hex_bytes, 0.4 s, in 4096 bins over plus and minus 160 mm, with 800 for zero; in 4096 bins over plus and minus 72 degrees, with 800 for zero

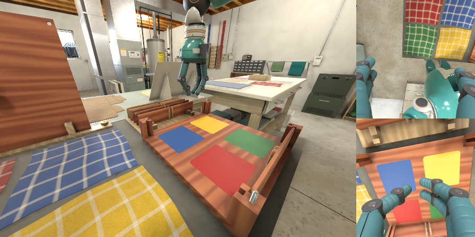R 48 84 411, 0 100 0, 84 0 54, 12, tips 0 -15 146, 12 14 146, -12 14 146. L -363 -270 -115, 0 100 0, 75 0 67, 126, tips 0 75 145, 12 -74 147, -12 -74 147. Base. Head -42 25. Camera 256, 0 42 91, 100 0 0

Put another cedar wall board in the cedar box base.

9617738227FD7FA9E1E77800800800800800800800800800800800800800800800000800800800800800800800800800800800800800800
